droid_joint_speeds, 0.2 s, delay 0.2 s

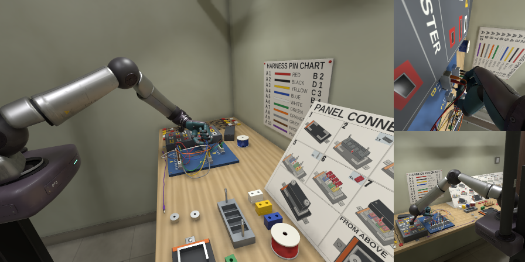R joints -28 73 28 62 -94 86 64, 611 237 55, 0 -82 -57, 100 0 1, 0, tips 17 38 106, 19 54 108, 7 45 63, -10 43 56, -22 41 51. Torso joints 664. Base. Camera 482 -495 405, 13 93 -35, 98 -18 -12

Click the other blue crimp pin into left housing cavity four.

[-0.06, 0.03, 0.00, -0.10, 0.02, 0.03, -0.05, 1.00, 0.000, 0.000, 0.000, 0.000, 0.000, 0.000, 0.000, 0.000, 0.000, 0.000, 0.000, 0.000, 0.000, 0.000, 0.000, 0.000, 0.000, 0.000, 0.00]
